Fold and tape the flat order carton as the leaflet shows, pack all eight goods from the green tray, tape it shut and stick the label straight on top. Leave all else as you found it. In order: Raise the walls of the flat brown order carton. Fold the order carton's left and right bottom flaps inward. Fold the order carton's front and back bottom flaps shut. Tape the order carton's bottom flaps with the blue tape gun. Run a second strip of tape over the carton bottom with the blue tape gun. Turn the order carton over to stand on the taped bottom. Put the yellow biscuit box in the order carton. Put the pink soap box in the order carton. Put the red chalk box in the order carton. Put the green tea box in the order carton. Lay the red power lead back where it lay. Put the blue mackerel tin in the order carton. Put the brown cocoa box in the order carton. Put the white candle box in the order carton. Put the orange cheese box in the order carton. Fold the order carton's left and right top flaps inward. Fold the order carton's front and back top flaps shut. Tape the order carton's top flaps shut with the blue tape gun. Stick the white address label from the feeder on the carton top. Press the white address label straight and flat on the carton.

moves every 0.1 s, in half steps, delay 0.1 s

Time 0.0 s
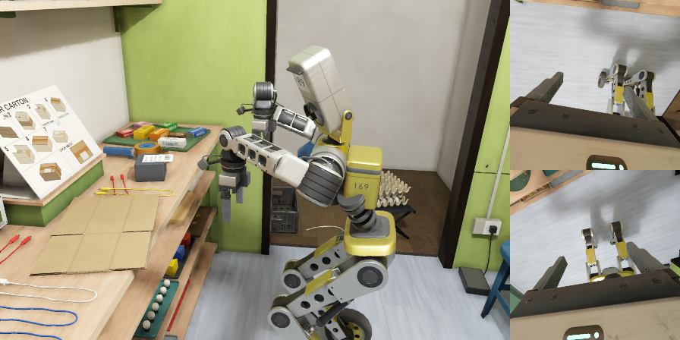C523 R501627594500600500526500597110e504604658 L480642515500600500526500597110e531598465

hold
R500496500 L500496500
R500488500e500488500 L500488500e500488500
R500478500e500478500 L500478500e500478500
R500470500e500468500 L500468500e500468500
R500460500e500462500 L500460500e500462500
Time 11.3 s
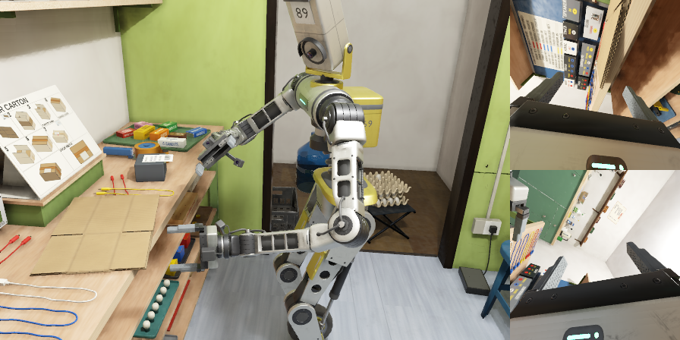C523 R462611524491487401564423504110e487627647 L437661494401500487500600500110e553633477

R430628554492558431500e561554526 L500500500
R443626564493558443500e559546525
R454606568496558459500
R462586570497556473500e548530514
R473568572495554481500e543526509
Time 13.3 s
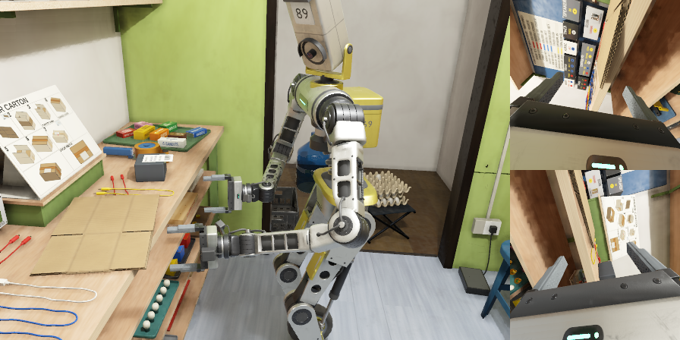C523 R451661581401500487500400500110e523647656 L437661494401500487500600500110e553633477

hold
L490508494500500500460
L480516486500500500460
L472520484500500500460
L466520483
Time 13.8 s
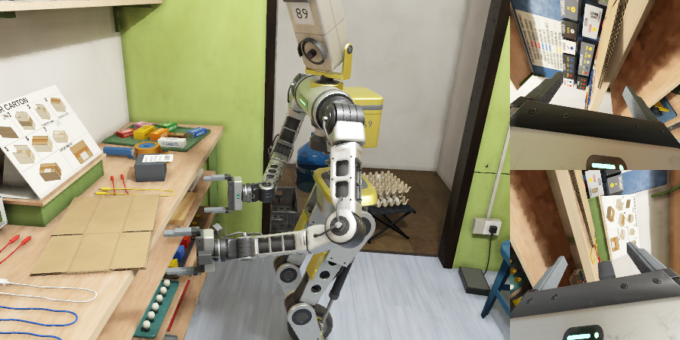C523 R451661580401500488500400500110e523647656 L434663492401500487500600500109e551633478

L461518484500500500460
L460516486500500500467
L459510488500500500500
L459504490
L463502492
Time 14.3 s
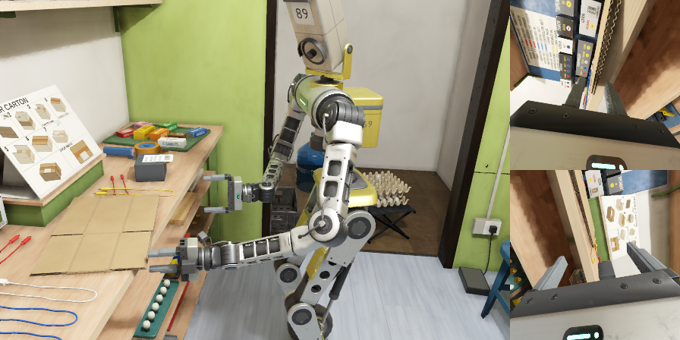C523 R451661580401500488500400500110e523647656 L422667488401500487500600500036e540635482

L468502495
L480500498
hold
hold
hold
L501502498500500500464
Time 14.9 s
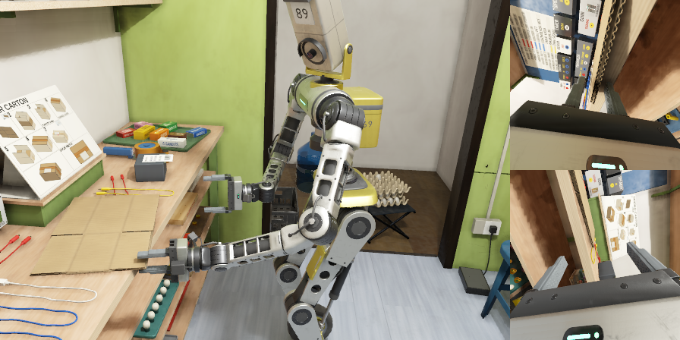C523 R451661580401500488500400500110e523647656 L418667488401500487500600500036e536635483

L502502497
hold
hold
hold
hold
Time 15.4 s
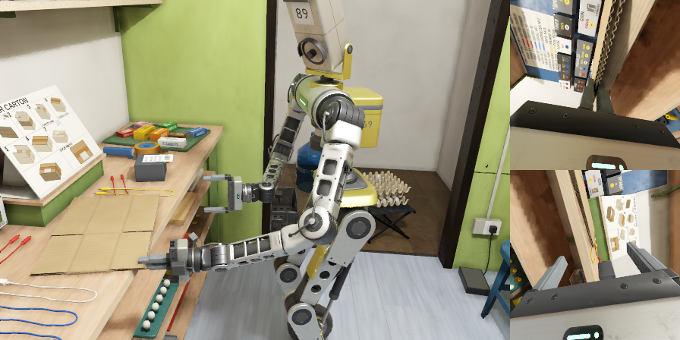C523 R451661580401500488500400500110e523647656 L418667487401500488500600500007e536635483

hold
R496500500500500500460 L504494500
R491500499500500500460 L509488501
R488500497500500500460 L512488500
R488500497500500500463 L513492501500502500500
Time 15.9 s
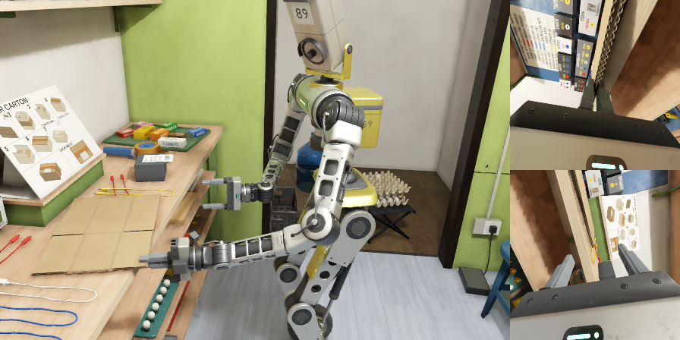C523 R450661580401500488500400500070e523647656 L419666487401500487500600500007e537635483

R486498496 L518494501
R485498498 L521494503
R483500497 L523496504
R483500497 L526496503
R483500497 L529496503
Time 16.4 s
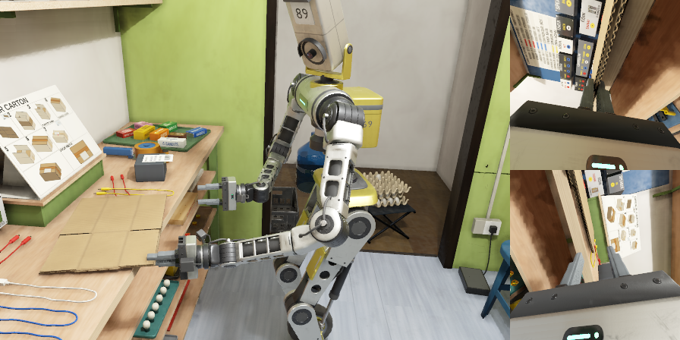C523 R446660580401500488500400500044e521647655 L424665488401501488501600500007e542634480

R482500499 L529496503
R482500499 L529498503
R485500498 L529498505
R485498498 L529498505
R487498499 L528498504
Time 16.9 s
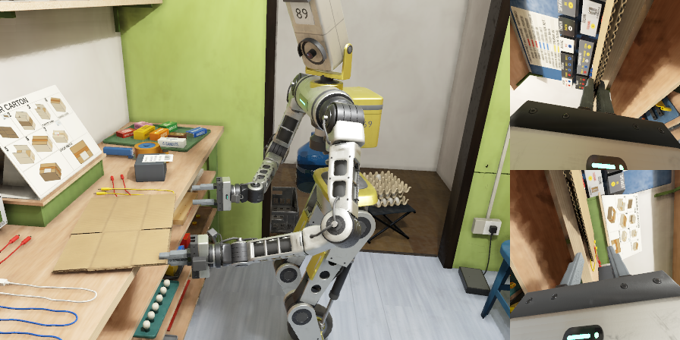C523 R441660579401500488500400500044e518647653 L433664489401501488501600499007e550633477

R489500498 L525500505
R492500498 L520498505
R494500499 L512498503
hold
hold
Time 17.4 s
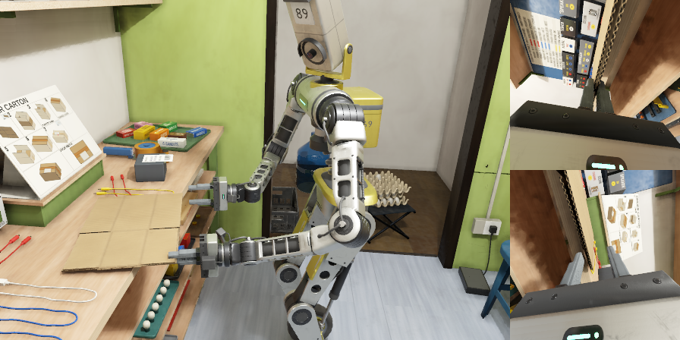C523 R438660579401500488500400500044e517646652 L438664489401501488501600499007e553632476

L500500500
hold
R498500496
R492500493
R487500490
R485500489
R484500488497502501500
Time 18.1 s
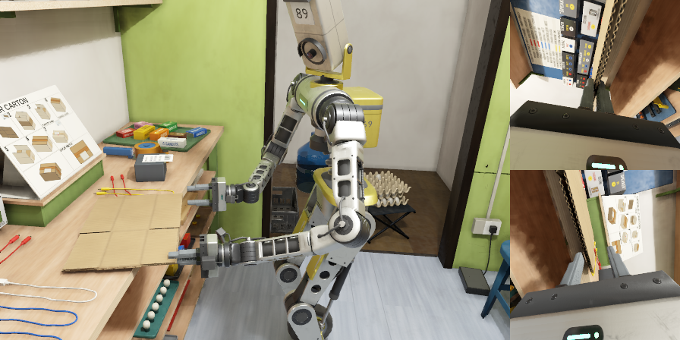C523 R437660578401500488500400500044e516646651 L438664489401501488501600500007e553632476

R485500489e485496487
R487500490500500500500
R489500491
hold
hold
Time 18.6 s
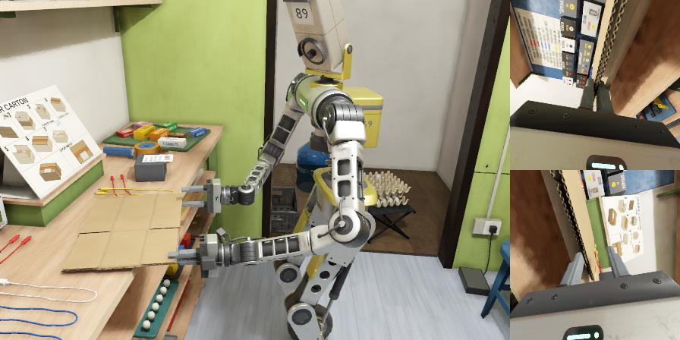C523 R433660574401500488500400501044e513646647 L438664489401501488501600500007e553632476

hold
hold
R497500501
R497498501
R498496499503498499500
R498494499
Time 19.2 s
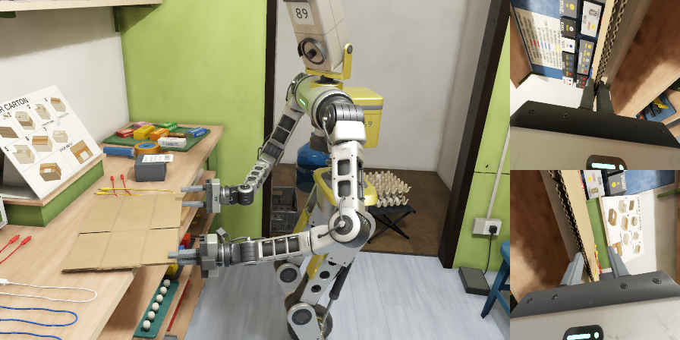C523 R433660575401500488500400500044e513645647 L438664489401501488501600500007e553632476

R498492499500500500500
R500492500
R501490498
R500488500
R500488500
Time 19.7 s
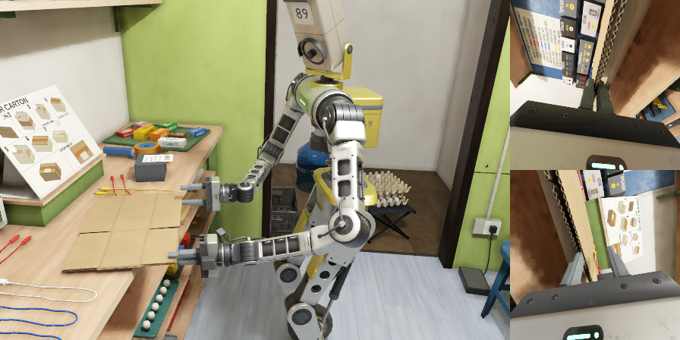C523 R432658574401500488500400500044e512645648 L438664489401501488501600500007e553632476

R498488499
R498486499
R498486499
hold
hold
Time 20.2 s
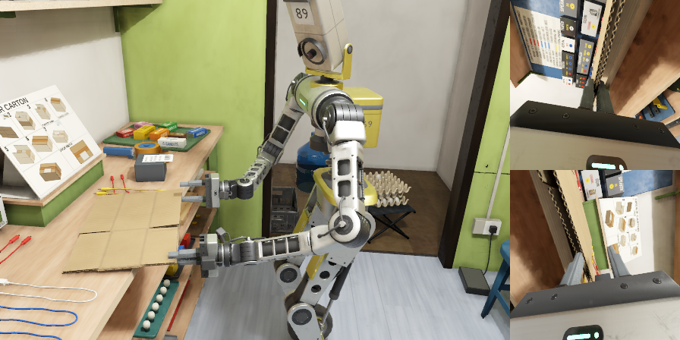C523 R432655574401500488500400500044e512645648 L438664489401501488501600501007e553632476

hold
R500498496
R502498489
R501498482
R502498480
R502496480
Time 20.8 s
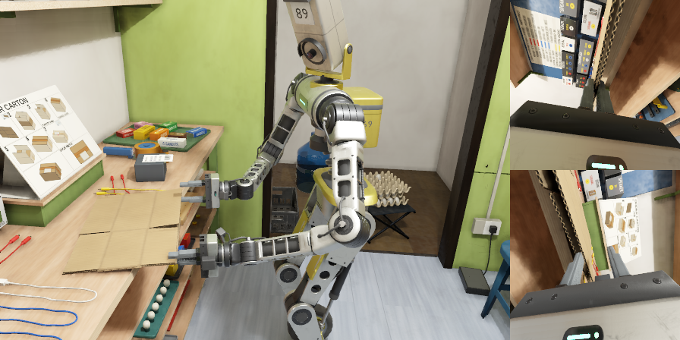C523 R432655572401500488500400500044e512645645 L438664489401501487501600500007e553632476

R502496480
R503496479
R504496477
R504496477
R503496479499500502500
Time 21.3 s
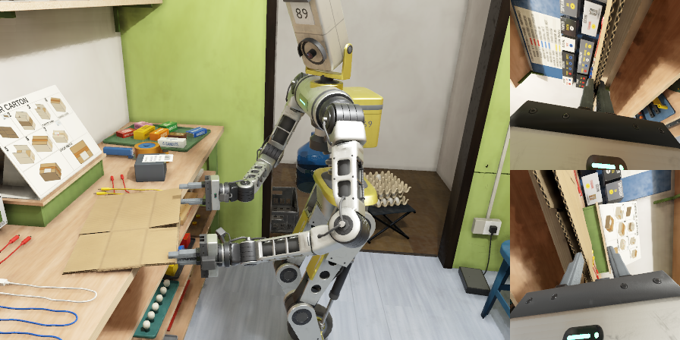C523 R433654567401500488500400500044e512646641 L438664489401500488500600501007e553632476

R502496480
R501498482
R503498483
R503498488
R501498491
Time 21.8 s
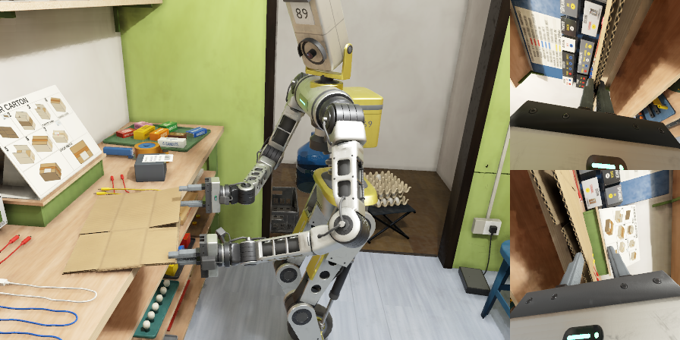C523 R434653562401500488500400500044e512646636 L438664489401500488500600501007e553632476

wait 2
R500498500
hold
R499496497
R499496495
R498494492
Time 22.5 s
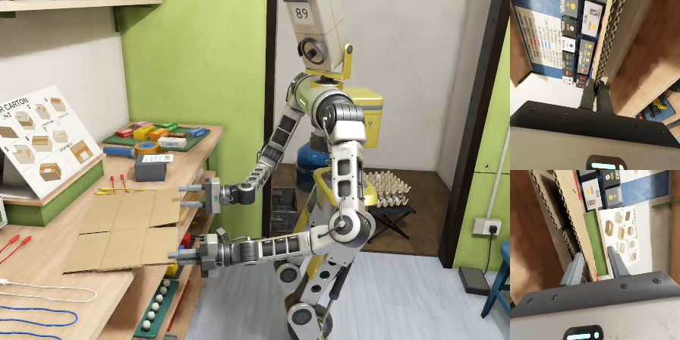C523 R434653561401500488500400500044e511646635 L438664489401500488500600501007e553632476

R496492491
R494490490
R494488490
R495488488
R494488490
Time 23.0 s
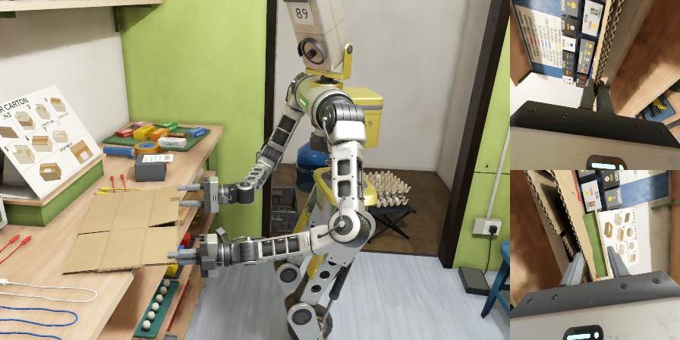C523 R433651558401500488500400500044e511645633 L437664489401500487500600501007e553632476

R493488492 L501502503496502500500
R492488493
R492490493
R494492494
hold
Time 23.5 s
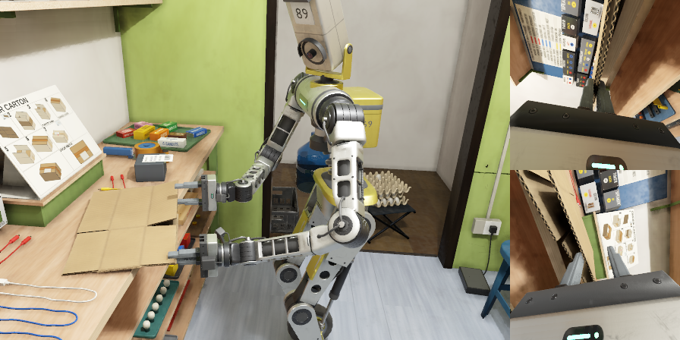C523 R431648556401500488500400500044e510645631 L437664489401500486500600502007e553633476

hold
R499498497
hold
R498498499500498500500
R497498501498496499500
R495498504499496497500
R495500509499494497500
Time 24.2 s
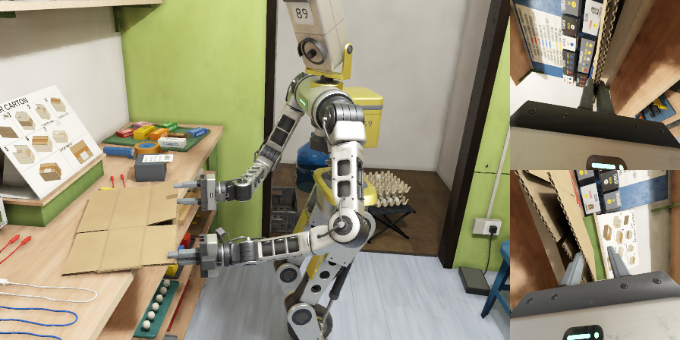C523 R431648556401501486499400500044e509644632 L437664489401500486499600501008e553633477

R493500512500494496500
R492500514500494496500
R491500516500492496500
R490500517499492495500
R490500517500492493500
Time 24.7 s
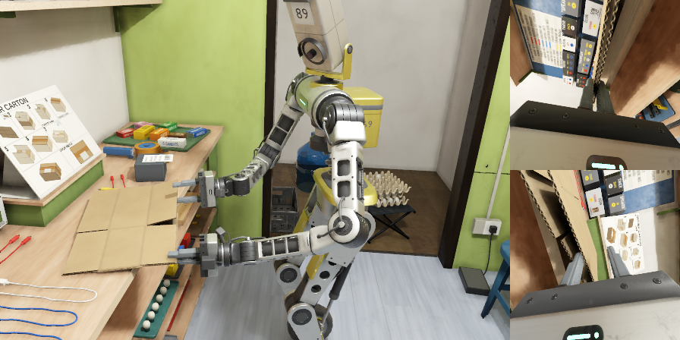C523 R429649559402506479493400500044e508644639 L437664490401500487500600502007e553633477

R491502516500490493500
R488502516500490493500
R487502518500490493500 L502500497
R487500518500490493500
R490500517500490493500
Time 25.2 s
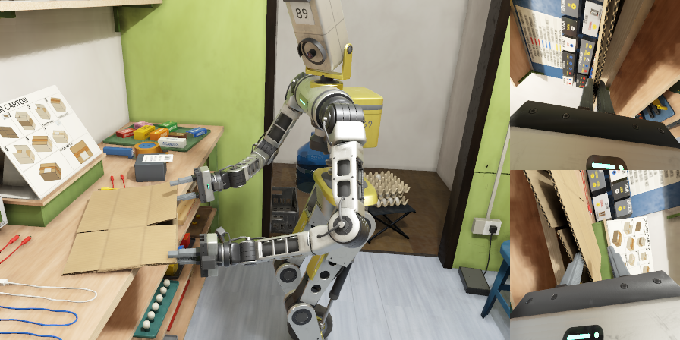C523 R427649562405513470487401500044e506643645 L437664490401500487500600501007e553632476

R491502516500490493500
R492502514500490493500
R492500514500490493500
R490500513500490493500
R490500513501490494500
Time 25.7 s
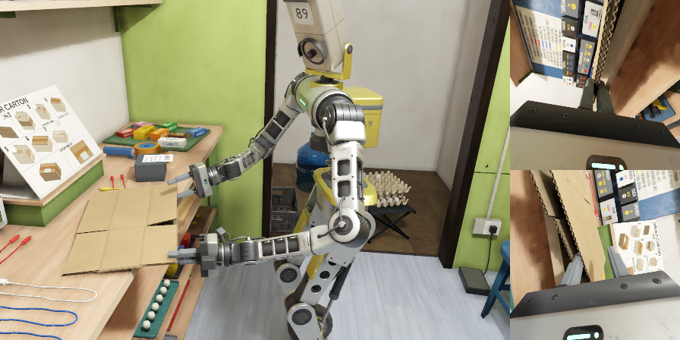C523 R425650566411520459478402499044e503639655 L438664490401500487500600502007e553632476

R494502510501492494500
R495502509500494496500
hold
hold
hold
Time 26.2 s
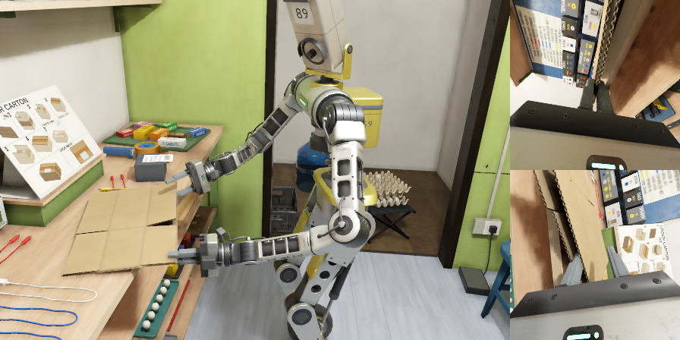C523 R424650567414524454475403497044e501636658 L438664490401500487500600501007e553632476

R503510502500500500460
R505520503500500500460
R505522503500500500473
R504518500
R503510499
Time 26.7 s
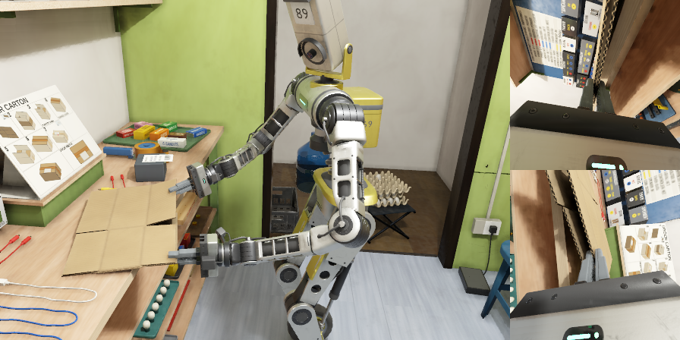C523 R425654568414524454475403496004e503638658 L438664489401500488500600501007e553632476

hold
hold
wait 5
R500496500
hold
hold
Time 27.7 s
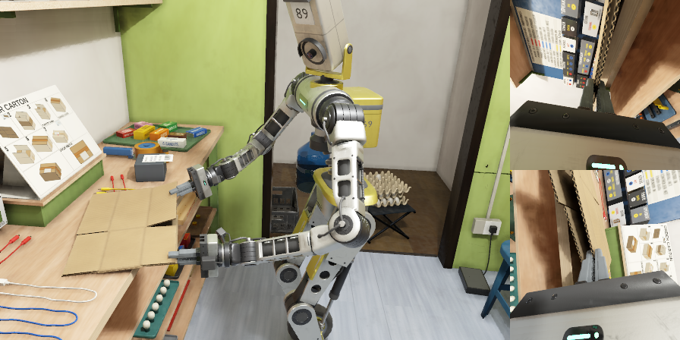C523 R425655568414524454475403495003e503638658 L438664489401500488500600501007e553632476

hold
R500498500497502498500 L515504502497500498521
R500500500 L529506503
R497500501498502496500 L535506507
L532502512498498499500
R497504501500502496500 L523504520
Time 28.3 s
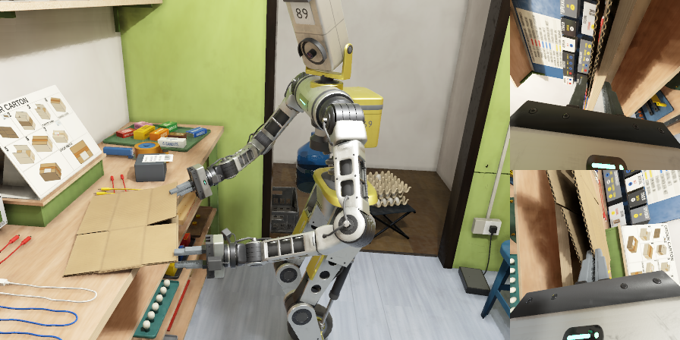C523 R425655567415525453473404497003e503638658 L443665490401501488501600499028e558631475

R500504500500502496500 L514504529
R499506502501502494500 L509504540
R499506502501502494500 L508504546
R499506502501502494500 L506502550
R500506500502502492500 L503502550
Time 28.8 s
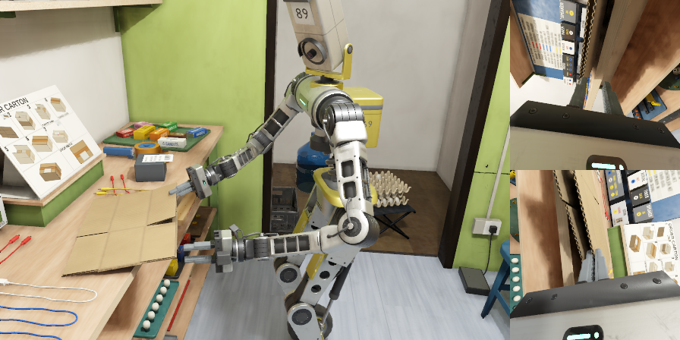C523 R425655567415527454471404497003e502637658 L447666499401501487501600499028e560634478

R497504501502500492500 L502504552
R497504501501500494500 L501502551
R500506500501500494500 L499502550
R500506500501502491500 L494502550
R500504500501502491500 L493502549
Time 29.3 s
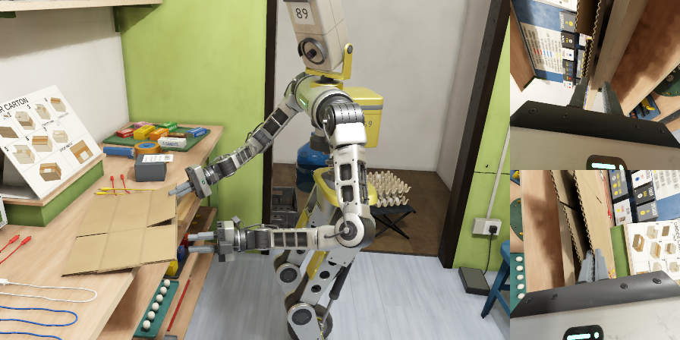C523 R425656567417531454468406496003e501637658 L448667513401501487501600499028e559639485

R497504501502500492500 L491500548
R497504501502500492500 L488500544
R498504499 L488502541
R500506500502502492500e487490502 L488502537
L489502535
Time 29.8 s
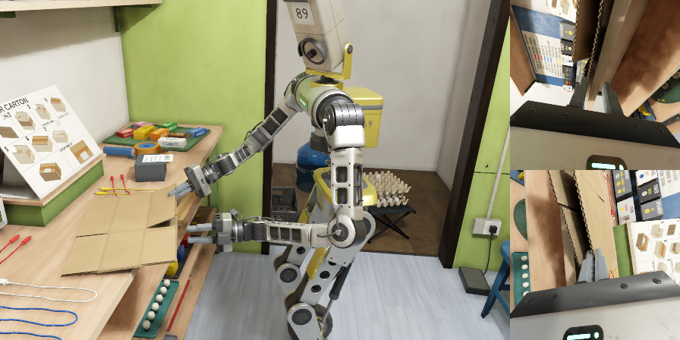C523 R424656567418534454464407496003e500636658 L445667525401501487501600499028e556645494

R499504502501500494500 L489500531
R497504501501500494500 L492500526
L495500516
hold
R500502500
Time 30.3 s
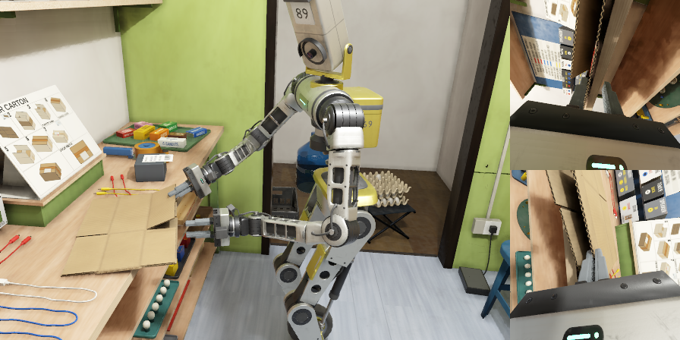C523 R424657567419536454461408495003e498634658 L443667533401501487501600499028e554647500

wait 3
R500504500
hold
R500504500
hold
hold
L490498497501500498492
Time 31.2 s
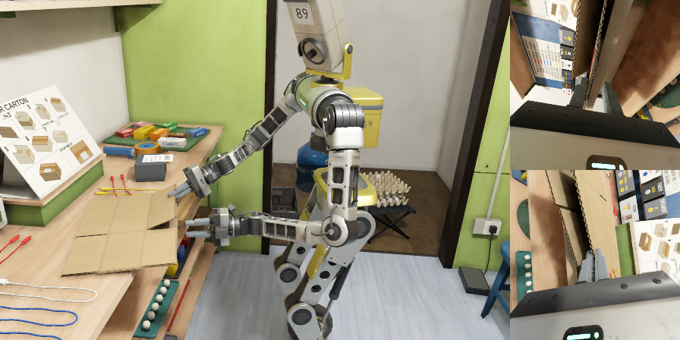C523 R424657567419536455462408495003e498635658 L443667533401501487501600499028e554647500

L480494495502502497500
L472490496502502497500
L469492494502500497500
L465498493
L463500492e468498500
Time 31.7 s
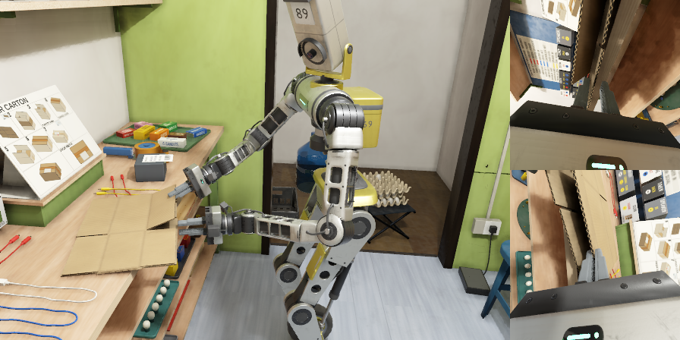C523 R424657567419536455461408495003e498635658 L436665531401504488504600501020e550647500

L465502493
L466502492
R499502502 L469500494
L474500497
hold
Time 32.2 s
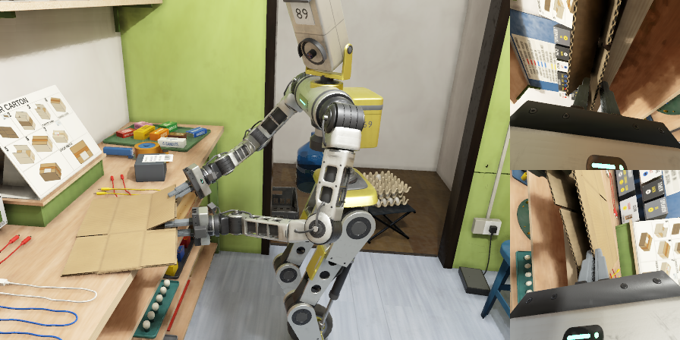C523 R424657567419536454461408495003e498635658 L427665530401504488504600501020e542647501

L496500500
hold
hold
L500500500500500500480
L501500498
hold
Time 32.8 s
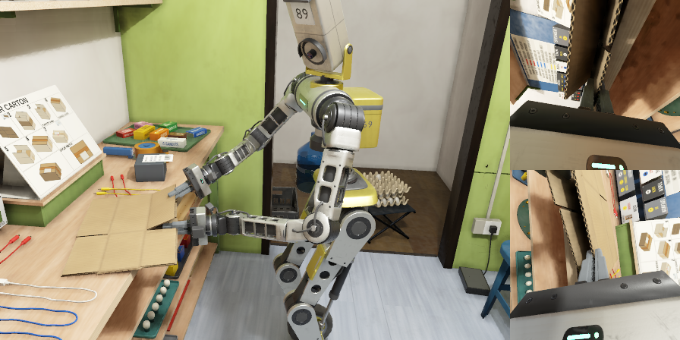C523 R424657567419536454461408495003e498634658 L426665530401504488504600501003e541646501

hold
hold
R500492500 L503496499498500499500
R500480500 L503490499
R502474501498500499500 L502490501
R502476501496500502500 L502490501497500501500
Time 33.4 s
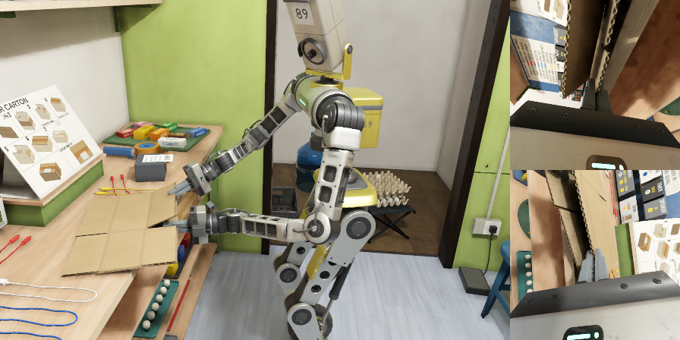C523 R424654567419537455461408495003e497633659 L426664530401504488504600500003e541646501

R503478499495500504500 L503490499
R503480499495500504500 L503490499497500501500
R504480500495500504500 L503490499496500500500
R506480501495500504500 L502488501496500500500
R506482501494500503500 L503488499496498500500
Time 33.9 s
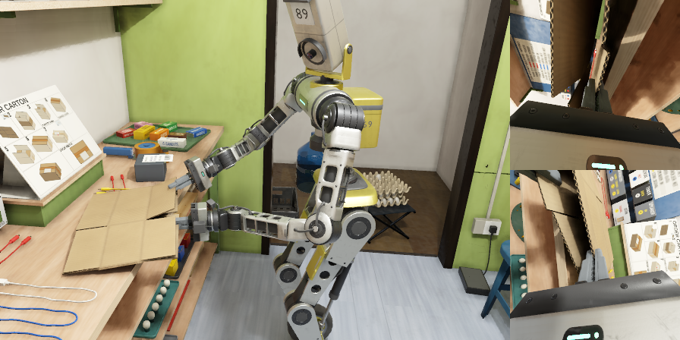C523 R425649568417532454465406498003e498634660 L427661530401504488504600497003e542646500

R504480500493500500500 L503488499494498499500
R505480499493500500500 L505488499494498499500
R507480500494500499500 L505488499495498497500
R506478501493500496500 L504486500493498496500
R504476500492500493500 L505484499491498495500
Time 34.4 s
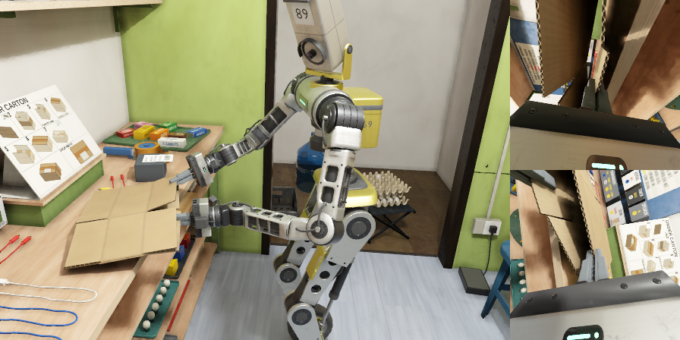C523 R426644568417530453465406503003e498634661 L428658530401506489507600493003e543646499

R504474500492500493500 L505482499492498493500
R506472501491500492500 L507480500493498492500
R506470501492500491500 L507478500493498492500
R504468500493500489500 L507478500492498491500
R504468500491502488500 L510476499492500491500
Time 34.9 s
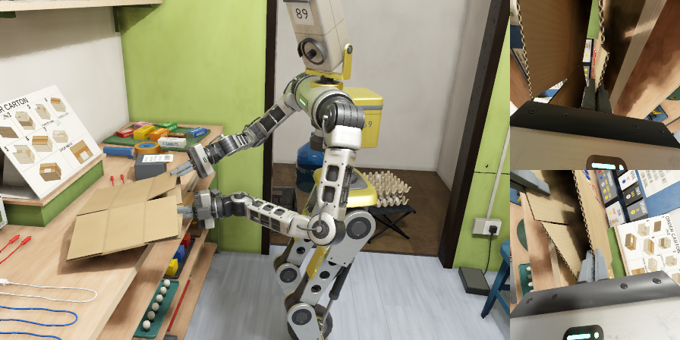C523 R427636568419534451457410509003e495631662 L431652531402514488516598486003e543644494

R506470501492502491500 L510474499492500491500
R503480502494500494500 L505484499494498494500
R502492501 L500496500497498498500
R500498500498500499500 L498500499
hold
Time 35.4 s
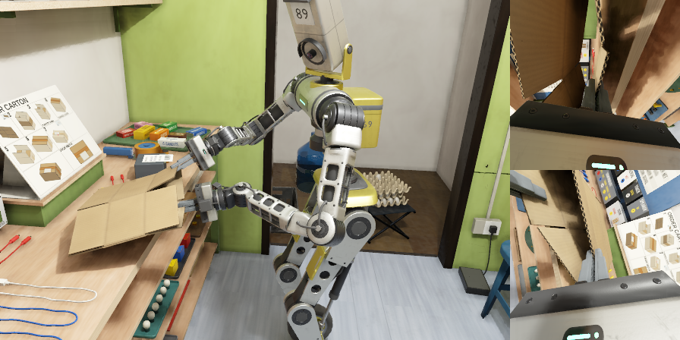C523 R428632568421536451452413513003e494629662 L433649530402518488520596483003e542642492

hold
hold
R504480500494500494500 L501484498497498494500
R509460501490502490500 L505468499494498487500
R509450501487502486500 L509462496491498483500
R509456501488502484500 L511464497489500482500
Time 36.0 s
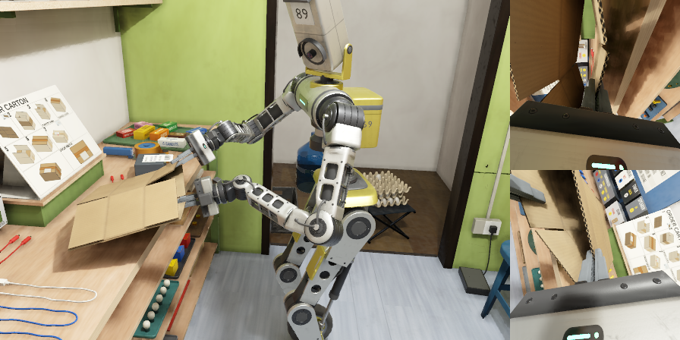C523 R428627568422538451449416517003e492628662 L434644531404524489526594480003e541641490

R506456501489502482500 L511464497489500482500
R504456500489502480500 L514462496490500481500
R504456500489504480500e476474493 L514460496490500481500
R504456500489504480500 L514460496490502481500
R504456500489504480500 L513460498491502479500
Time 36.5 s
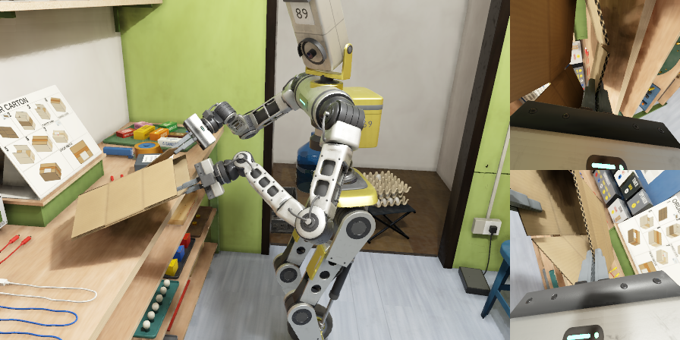C523 R429615569427547450436428525003e486623659 L438634530409540489541586471003e534636486

R504458500490504481500 L513460498491502479500
R504460500490506478500 L514460496491504479500
R504460500490506478500 L513460494491506479500
R505460499490508478500 L513462494491506479500
R505460499490510478500 L513462494492508477500
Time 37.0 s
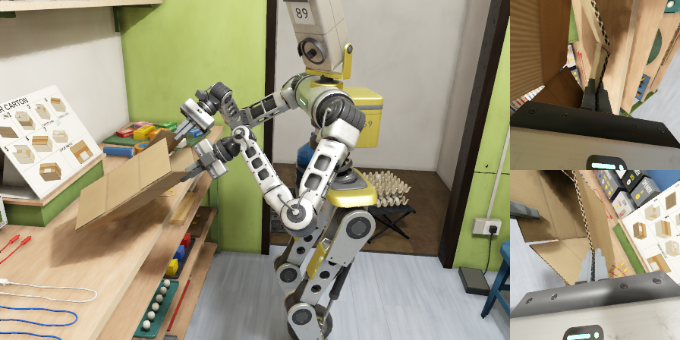C523 R430605568435557450425444534003e480616654 L441622530418556491555575462003e523630484

R506464497491512476500 L512464491492510477500
R507466495492514477500 L511466488492512477500
R509470496491516479500 L511468485492514477500
R509472496490518478500 L511468485492516477500e470454485
R509472496490520478500 L508470486491518479500e473444475
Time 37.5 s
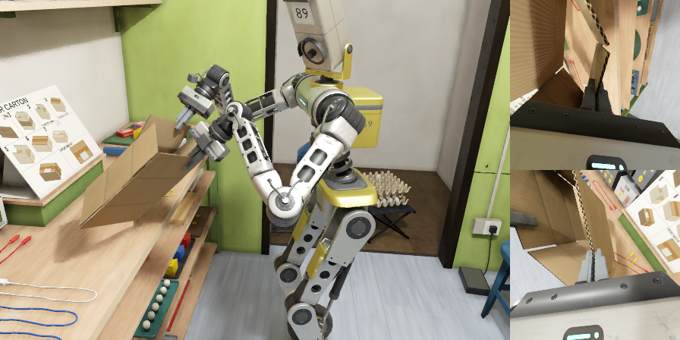C523 R432595567443568454420465549003e474608643 L445612527432573498564557449003e512618482

R513474494491520479500 L507472483491518479500e479440472
R513478494491522479500e489472475 L507474483492518477500e485442473
R513480494491522479500e487466486 L507478483491520479500e489444475
R510484494490522481500e487464490 L505480484493522480500e492446477
R511486493490524481500e489466491 L503482483493522480500e493448480
